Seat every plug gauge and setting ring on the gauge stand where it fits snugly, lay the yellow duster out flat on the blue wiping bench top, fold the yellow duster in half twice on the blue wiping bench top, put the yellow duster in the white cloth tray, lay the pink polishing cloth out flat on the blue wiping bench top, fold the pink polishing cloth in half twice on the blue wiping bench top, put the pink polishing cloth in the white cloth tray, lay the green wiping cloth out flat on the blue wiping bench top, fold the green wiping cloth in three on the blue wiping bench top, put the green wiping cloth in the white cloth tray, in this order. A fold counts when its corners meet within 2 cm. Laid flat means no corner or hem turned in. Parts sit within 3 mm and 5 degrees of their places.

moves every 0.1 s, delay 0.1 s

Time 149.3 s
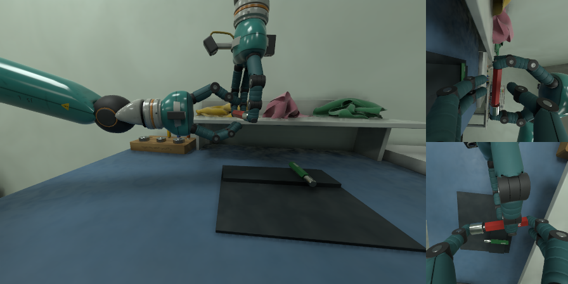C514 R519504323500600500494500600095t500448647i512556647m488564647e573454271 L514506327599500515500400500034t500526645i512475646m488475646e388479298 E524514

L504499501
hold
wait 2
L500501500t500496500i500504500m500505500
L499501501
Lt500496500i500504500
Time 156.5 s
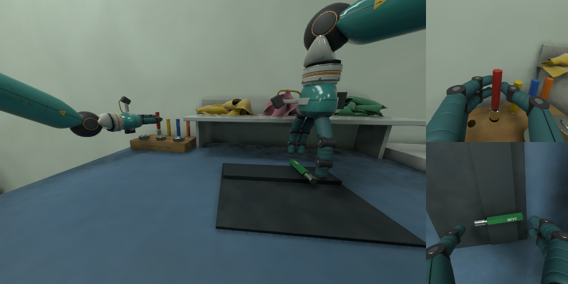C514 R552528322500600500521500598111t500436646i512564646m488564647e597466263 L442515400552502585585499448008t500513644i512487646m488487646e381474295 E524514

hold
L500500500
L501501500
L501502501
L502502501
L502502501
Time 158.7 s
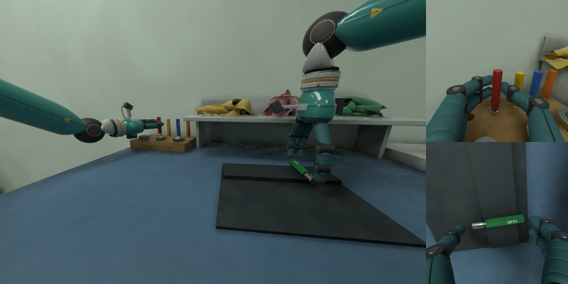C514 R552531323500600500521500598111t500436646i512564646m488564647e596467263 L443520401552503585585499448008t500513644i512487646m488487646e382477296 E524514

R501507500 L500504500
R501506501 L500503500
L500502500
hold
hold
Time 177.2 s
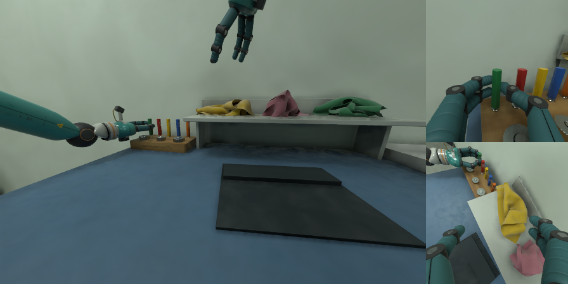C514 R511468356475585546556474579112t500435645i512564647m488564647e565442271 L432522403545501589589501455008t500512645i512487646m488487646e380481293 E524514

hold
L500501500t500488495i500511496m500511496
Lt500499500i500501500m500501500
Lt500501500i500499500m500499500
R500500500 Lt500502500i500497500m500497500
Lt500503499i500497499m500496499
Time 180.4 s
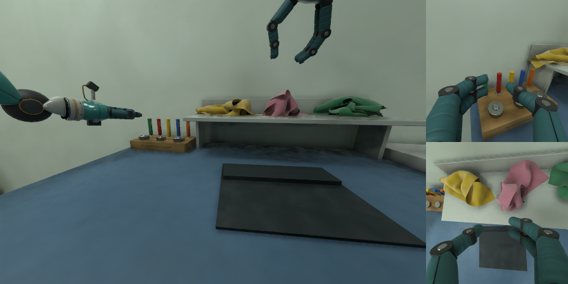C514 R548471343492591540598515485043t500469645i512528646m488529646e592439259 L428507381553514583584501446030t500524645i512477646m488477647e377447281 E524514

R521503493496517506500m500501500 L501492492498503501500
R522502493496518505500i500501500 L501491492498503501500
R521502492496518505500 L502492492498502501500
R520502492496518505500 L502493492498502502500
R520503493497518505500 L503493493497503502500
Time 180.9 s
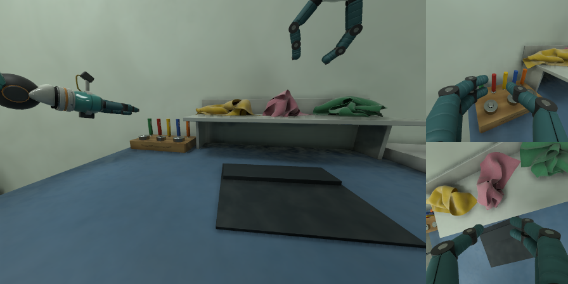C514 R559473339495593536585523453045t500468645i512530647m488530647e598440255 L429503376556518580582500443030t500524645i512477646m488477647e380439279 E524514

R521502494497518505500 L504492494497503501500
R521502494498518504500 L505492495498503501500
R520502494498518504500 L504492494498503502500e501490495
R519503494498518504500 L505491494498503502500
R519502494498519503500 L506491494498503502500
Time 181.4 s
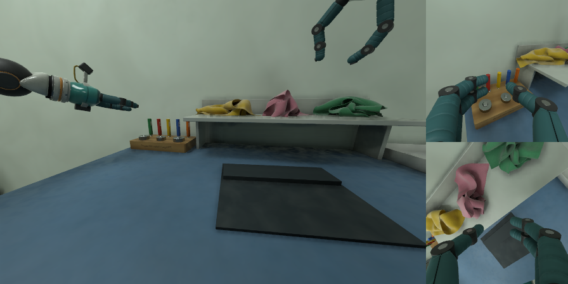C514 R570474335498594533562527426045t500468645i512530647m488530647e603439251 L431499372560524576579500438030t500524645i512477646m488477647e381432276 E524514

R518505494498518503500 L506494494498503502500
R517501495499518503500 L506492495498503502500
R517502494499519503500 L506492495498504502500
R517503493499519503500 L506492495498504502500
R518503493499518503500 L506492495498503502500
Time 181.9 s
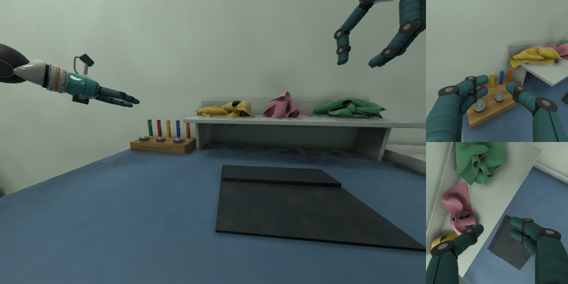C514 R581478332503595530532528409045t500468645i512530647m488530647e608441247 L435497368563529572575501434030t500524645i512477646m488477647e386429272 E524514

R518503494498518503500 L507492494497503502500
R517503494498519503500 L506492494498503502500
R517502494499519503500 L506491495498503502500
R517502494499518503500 L506491495498503502500
R518502494498518503500 L506491494498504502500
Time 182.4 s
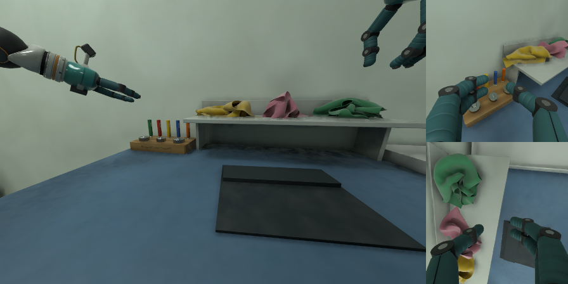C514 R590479329507596526501526404045t500468645i512530647m488530647e610442245 L438493365565534568572501431030t500524645i512477646m488477647e389424270 E524514

R519503494498519503500 L506492495498504502500
R519503494499519503500 L506492496498503502500e506494495
R518504494499518503500 L505492496498503502500
R516504494499516503500 L505493495498503502500e503495495
R513501496499513502500 L504494496498502501500
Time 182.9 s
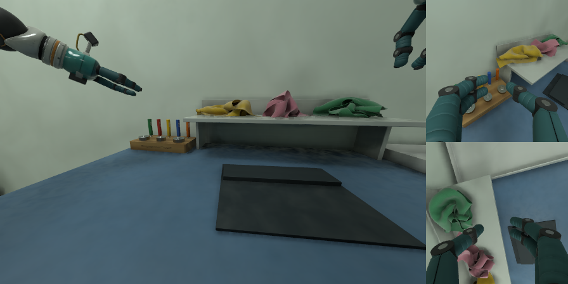C514 R599479325510597520465523409045t500468645i512530647m488530647e610441243 L441488364569539562567500426030t500524645i512477646m488477647e392418270 E524514

R508501498499508501500 L503497497499501501500e498499497
R503501500500504501500
hold
R501500500500500500500
hold
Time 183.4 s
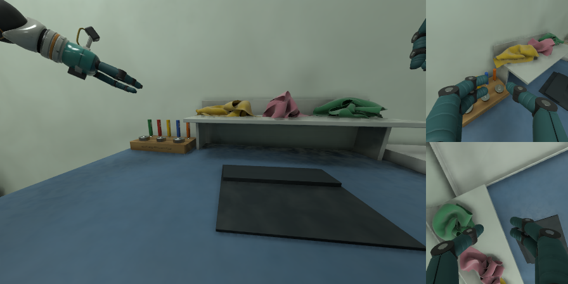C514 R604481324510598519453521414045t500468645i512530647m488530647e613442242 L443487361568541560566500425030t500524645i512477646m488477647e393418267 E524514

R499498501 L500498500
R499489500e497495501 L499490499500500499500e497496496
R499477499501500499500e494488498 L499479498501500499500e491490493
R499469498502500499500e490480496 L499471498502500499500e487485492
R498472498e487479496 L499473498e486486494
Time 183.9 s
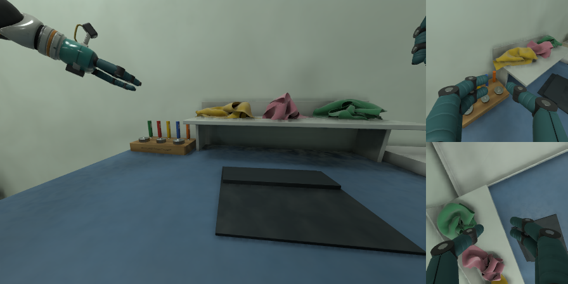C514 R597472326511597520452523415045t500468645i512530647m488530647e602436244 L437479365570539560565501424030t500524645i512477646m488477647e383413269 E524514

R500481500e484482498 L500481500e486490497
R501493503499500500500e481487500 L501491502499500501500e486497501
R502505504498500501500 L501502503498500501500
R501510503 L500508502498500501500
R501510502
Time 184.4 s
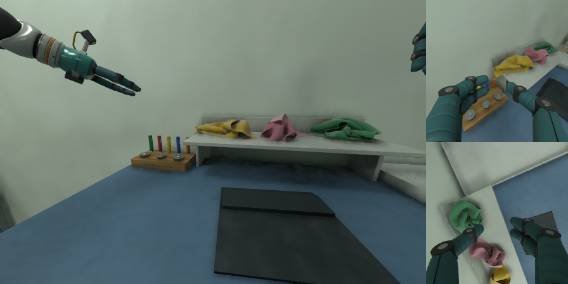C514 R604480320510598520452522415045t500468645i512530647m488530647e602445237 L444487359570539560565501424030t500524645i512477646m488477647e384426262 E524514

hold
L500496499500500500500
hold
hold
L499498502499498498500
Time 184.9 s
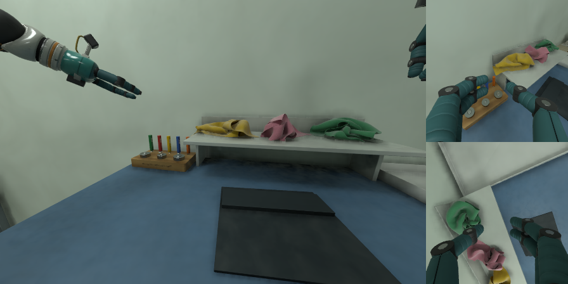C514 R604482321510598518452521415045t500468645i512530647m488530647e602446239 L444489359570541559565500424030t500524645i512477646m488477647e385426263 E524514

L497496504498495496500
R500499499 L495494506498493494500e491507498
L494493509497491491500
L493492511495489489500e488512498
L494495512493488487500
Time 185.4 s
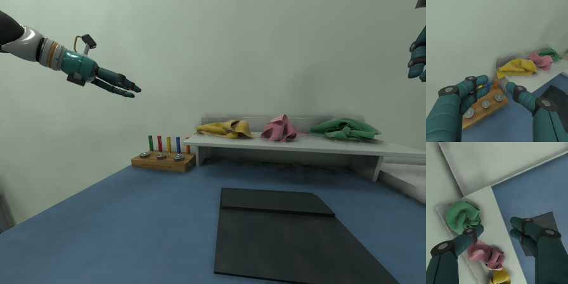C514 R598479323510598519452521415045t500468645i512530647m488530647e596443241 L436483365568537564571491430030t500524645i512477646m488477647e376425266 E524514

L495494513492487485500e487516499
L496493513490486482500e486520500
L499496512488486480500
L503500512486487479500e489523506
L508500511484487478500
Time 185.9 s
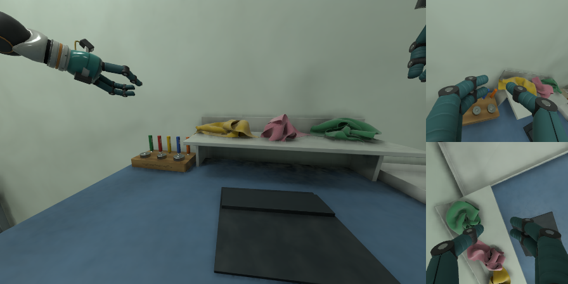C514 R604483321510598518452521415045t500468645i512530647m488530647e602447238 L440484369560530574578458454030t500524645i512477646m488477647e376438263 E524514

L515503509482488478500
L521508508478489477500
L524509509474487476500e500526520
L525514507469486477500e505523523
L527518501464487479500
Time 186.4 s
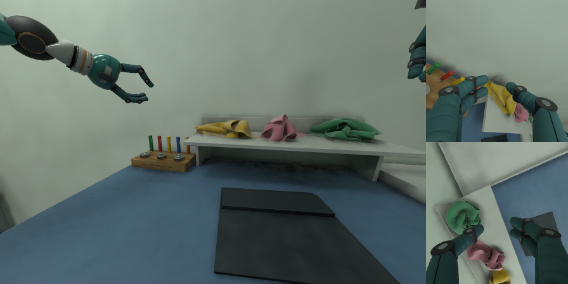C514 R598480323510598518452521415045t500468645i512530647m488530647e596444241 L444485378556537574554416501030t500524645i512477646m488477647e368451276 E524514

L532514492461489482500e512516525
L537521482460493485500
L540512475462497488500e517509524
L543502467464500491500
L542498460466502494500e521503522
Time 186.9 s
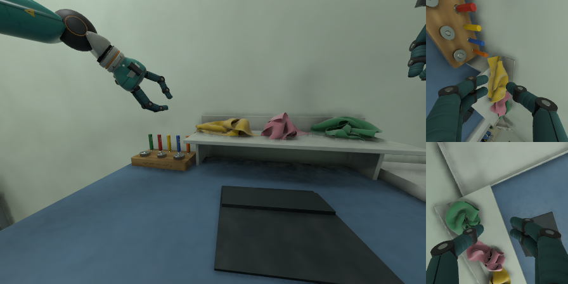C514 R604481321510598519452521415045t500468645i512530647m488530647e602445238 L468495366561564546526429565030t500524645i512477646m488477647e382459285 E524514

Re499504503 L538499457468504497500
L534490457472506499500e520498518
L529490458474508501500
L523485462479508501500
L517485466483507502500e515495511
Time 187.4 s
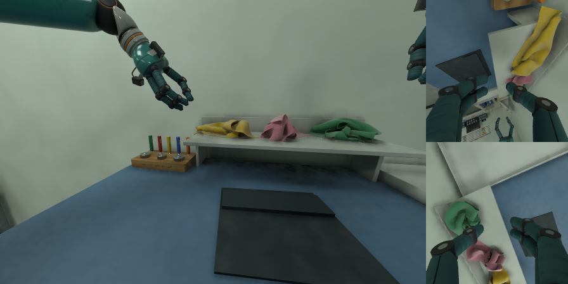C514 R598480323510598518452521415045t500468645i512530647m488530647e596444241 L480491347565576505531468590030t500524645i512477646m488477647e385458297 E524514

L512488472486506502500
L509491479489505502500
L505493486493504501500
L502496493
hold
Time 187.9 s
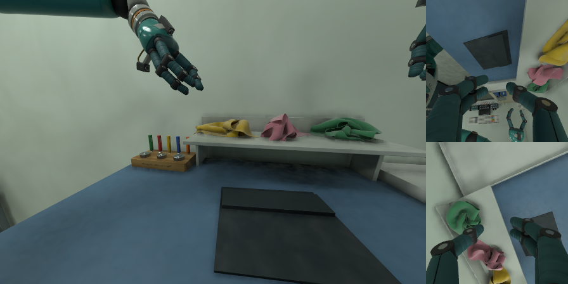C514 R604482321510598519452521415045t500468645i512530647m488530647e603447238 L492487329561576480541491591030t500524645i512477646m488477647e397459298 E524514

L500500500
hold
hold
B500501503
B501502512
B502505526
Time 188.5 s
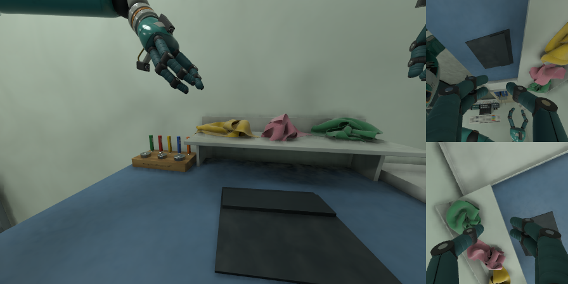C514 R603483321510598519453521415045t500468645i512530647m488530647e602447238 L491487329562576480540491591030t500524645i512477646m488477647e397459298 E524514

B504508542
B505510555
B506511565
B506512570
B507513572
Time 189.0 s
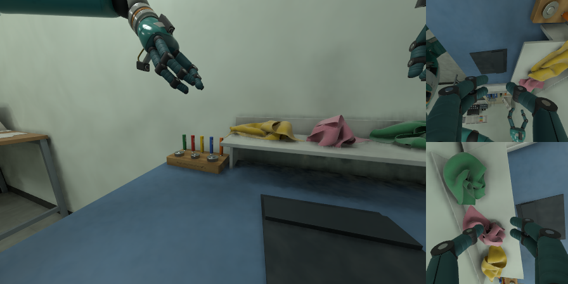C515 R594483330509598519455521413045t500468645i512530647m488530647e597448244 L482488335562576482538491592030t500524645i512477646m488477647e391460303 E524514

B506512569
B506511563
B505510554
B504507541
R501500499500500500500 B502504527
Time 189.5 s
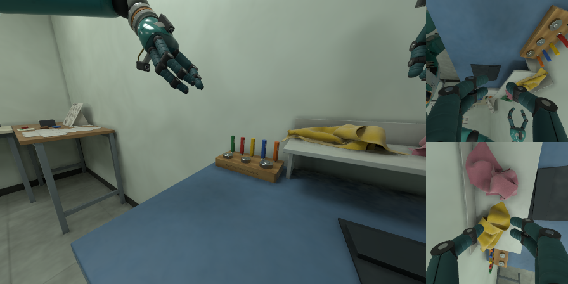C514 R596482324510598518454521413045t500468645i512530647m488530647e597447242 L484487330562576482538491592030t500524645i512477646m488477647e390459296 E524514

B501502512
hold
hold
hold
hold
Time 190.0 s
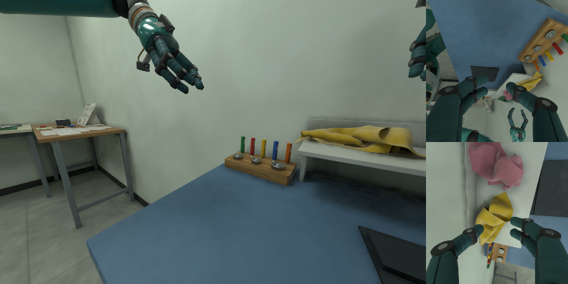C514 R599489322510598518452521415045t500468645i512530647m488530647e597454240 L487494330562576480541491591030t500524645i512477646m488477647e392466299 E524514

hold
R502504500499501500500t500505500i500495500m500495500
R504510499499503501500
R507518498498506502500i500495500m500495500
R511524498496509503500t500501500i500499500m500499500
R513529498495511504500t500506499i500496499m500496499
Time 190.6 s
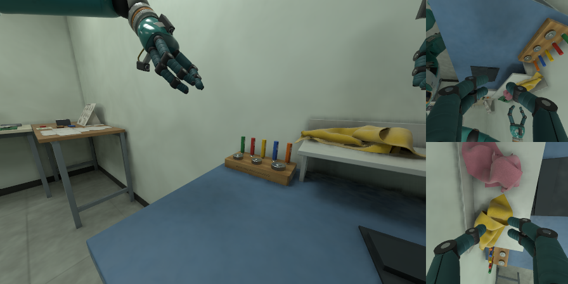C514 R602496321509599514445516418036t500473645i512526647m488525647e598457241 L487494330562576480541491591030t500524645i512477646m488477647e392466299 E524514

R514532498495512505500t500501500i500499500m500499500
R512533498495512504500t500506499i500495499m500495499
R509531498496510503500t500501500i500499500m500499500
R507528498496507503500t500499501i500500501m500500501
R505525499497505503500m500502501
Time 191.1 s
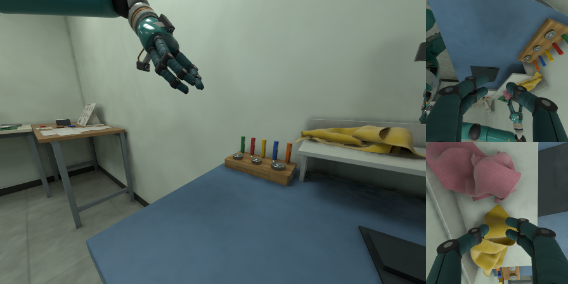C514 R607513320503600504429505429029t500477645i512523646m488523646e597465244 L487494330562576480541491591030t500524645i512477646m488477647e392466299 E524514

R503523500497504502500
R502521501498503502500t500499500
R500516501498502501500
R500511500499501501500
R499505500
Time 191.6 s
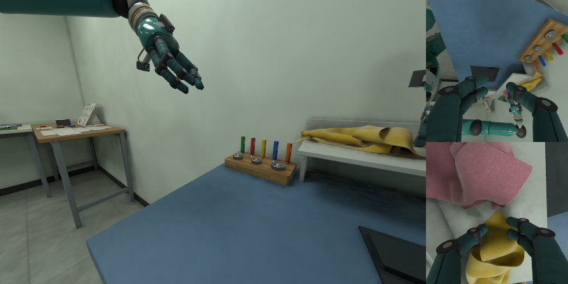C514 R608523320500600500426500433032t500475646i512524647m488524647e595470247 L487494330562576480541491591030t500524645i512477646m488477647e392466299 E524514

hold
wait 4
R501500500
hold
hold
hold
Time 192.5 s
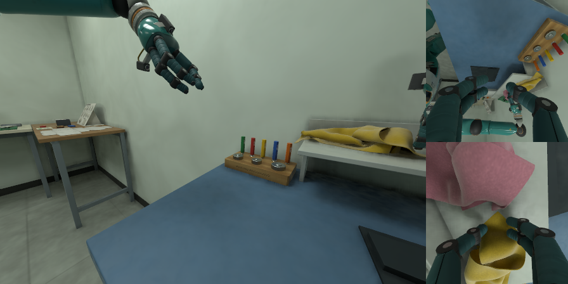C514 R608523320500600500426500433032t500475646i512524647m488524647e595471246 L487494330562576480541491591030t500524645i512477646m488477647e392466299 E524514

R500503500
R499505500499500500500
R498507500499500501500
R498507500499500501500
R499507500499500501500
R499505500
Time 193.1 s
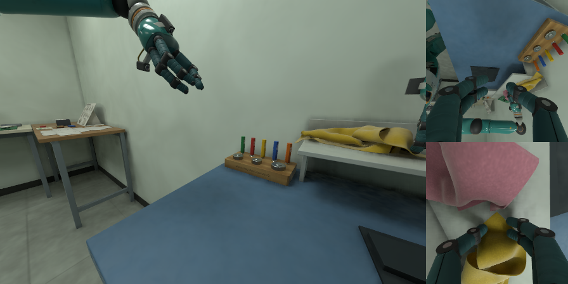C514 R608526320499600499426498433032t500475646i512524647m488524647e594472247 L487494330562576480541491591030t500524645i512477646m488477647e392466299 E524514

R499503500
hold
hold
Rt500504500i500495500m500495500
Rt500505500i500494500
Rt500505500i500494500m500494500
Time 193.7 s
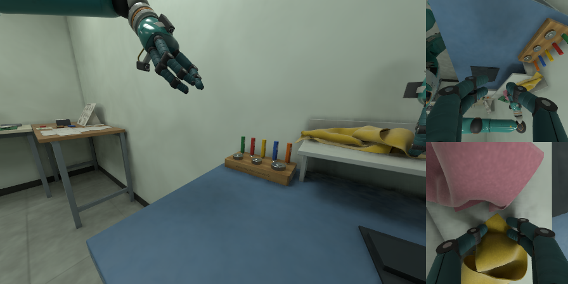C514 R607527320498600498426498433028t500477646i512522647m488522647e594473247 L487494330562576480541491591030t500524645i512477646m488477647e392466299 E524514

Rt500505500i500494500m500494500
Rt500505500i500494500m500494500
Rt500505500i500494500m500494500
Rt500505500i500494500m500494500
Rt500505500i500494500m500494500
